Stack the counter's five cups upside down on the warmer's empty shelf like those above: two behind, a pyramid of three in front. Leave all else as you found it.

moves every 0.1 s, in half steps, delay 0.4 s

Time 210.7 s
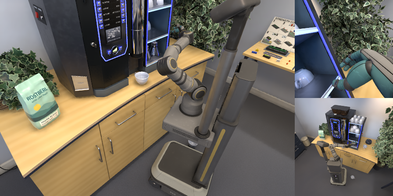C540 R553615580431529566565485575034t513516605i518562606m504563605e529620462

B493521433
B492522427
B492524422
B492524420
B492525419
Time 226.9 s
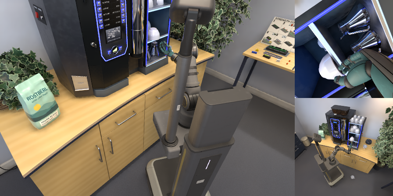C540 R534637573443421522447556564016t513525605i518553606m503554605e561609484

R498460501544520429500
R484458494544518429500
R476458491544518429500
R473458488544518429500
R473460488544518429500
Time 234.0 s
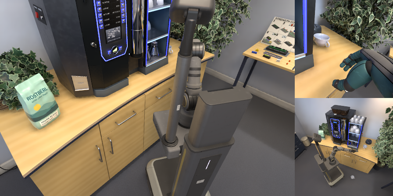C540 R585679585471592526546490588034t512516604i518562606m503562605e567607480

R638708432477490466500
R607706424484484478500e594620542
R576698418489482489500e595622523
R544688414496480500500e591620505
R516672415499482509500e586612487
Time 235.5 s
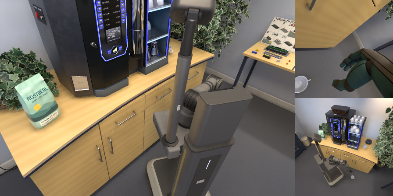C540 R631788543500600503524497597034t512516604i518562606m503562605e612669496

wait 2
R500502500
R500508500e502510499
R500518500e503518497
R500526500e500526500
R500532500e500534500
R500540500e500540500
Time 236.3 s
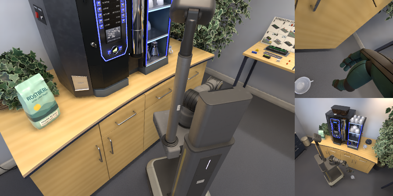C540 R631790542499600504524496597034t512516604i518562606m503562605e612670495

R501546502e500548500
R500556500e500556500
R500558500e498560501
R500556500e500558500
R500554500e500554500
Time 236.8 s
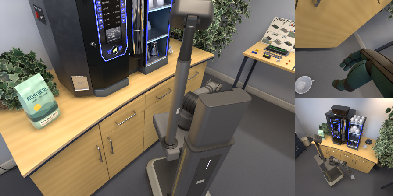C540 R631797542499600504524496597034t512516604i518562606m503562605e613679495

R498554501e500554500
R498552501e500552500
R500550500e500550500
R500550500e500550500
R500550500e500552500
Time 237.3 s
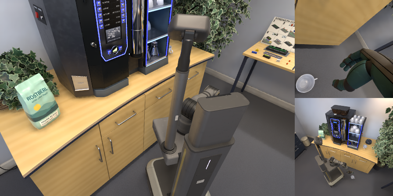C540 R631811542499600504524496597034t512516604i518562606m503562605e612692495

R500548500e500550500
R500546500e500546500
R500546500e500546500
R500546500e500546500
R500544500e500546500
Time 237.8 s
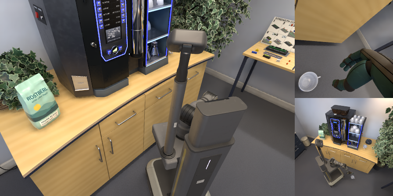C540 R631822542499600504524496597034t512516604i518562606m503562605e612703495

R500542500e500542500
R500542500e500542500
R500544500e500544500
R500546500e500546500
R500546500e500546500
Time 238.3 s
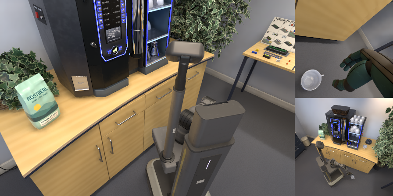C540 R631833542499600504524496597034t512516604i518562606m503562605e612714495

R498546501e500546500
R499544503e500546500
R500544500e500546500
R500540500e500542500
R500538500e500538500
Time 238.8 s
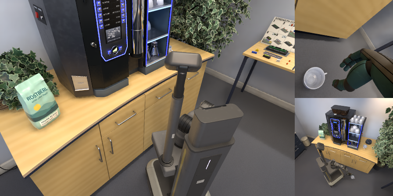C540 R631843542499600504524496597034t512516604i518562606m503562605e612724495

R500538500e499540503
R500546500e500548500
R500544500e500544500
R500544500e500546500
R500540500e499542503
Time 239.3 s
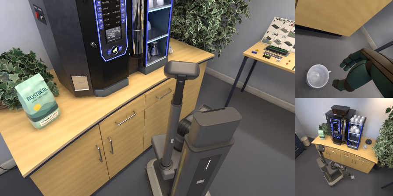C540 R631853543499600504524496597034t512516604i518562606m503562605e612734495

R500544500e502546499
R500548500e502548499
R500550500e500552500
R500548500e500548500
R500548500e500550500
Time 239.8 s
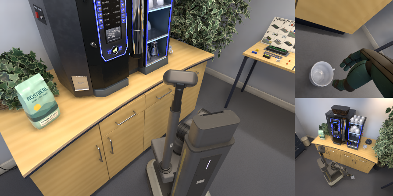C540 R631862542499600504524496597034t512516604i518562606m503562605e612744495

R500546500e500546500
R500544500e500544500
R500538500e501538502
R500532500e501532502
R500524500e499524503
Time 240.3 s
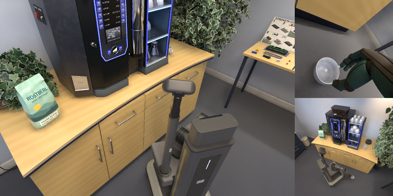C540 R631875542499600504524496597034t512516604i518562606m503562605e612755495

R500516500
hold
hold
hold
hold
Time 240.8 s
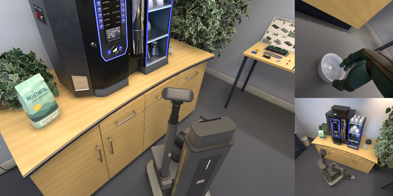C540 R631881542500600504524496597034t512516604i518562606m503562605e612762496

R501526508501498502500
R504550514
R505568511501496502500
R503568507
R503566503
